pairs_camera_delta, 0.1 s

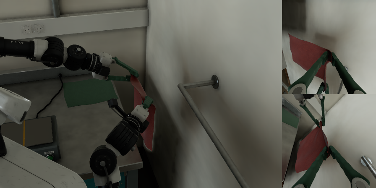R 23 29 1157, 32 -42 85, 52 -67 -53, 2. L -27 -72 1290, 88 25 39, 43 -77 -47, 6. Camera 1878, 2 -80 -59

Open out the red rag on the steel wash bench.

R: position x=+0 y=+1 z=+1 rotation rx=+0.1 ry=+0.0 rz=+0.0 grip=-1 | L: position x=+0 y=+1 z=+1 grip=-1
